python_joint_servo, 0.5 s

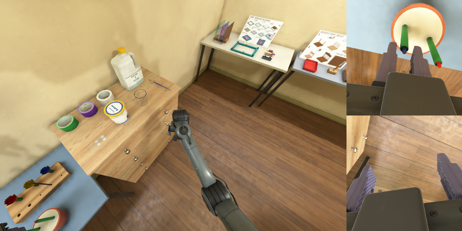R joints 31 -12 -28 73 17 -106 14, 545 0 904, 0 0 -100, 0 -100 0, 94. L joints 67 134 -109 113 -52 2 128, 25 632 928, -1 -1 -100, 88 -48 0, 24. Torso joints 633. Base. Camera 230 6 1594, 55 5 -83, 9 -100 0
right.servo_j([0.533, -0.209, -0.491, 1.275, 0.299, -1.851, 0.237])
right.gripper.move(0.094)
left.servo_j([1.164, 2.338, -1.897, 1.973, -0.902, 0.034, 2.237])
left.gripper.move(0.024)
torso.move(0.633)
base.move(0.000, 0.000, 0.000)

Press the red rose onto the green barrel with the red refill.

right.servo_j([0.534, -0.210, -0.490, 1.274, 0.299, -1.850, 0.237])
left.servo_j([1.132, 2.354, -1.815, 1.970, -0.948, 0.080, 2.240])
left.gripper.move(0.064)
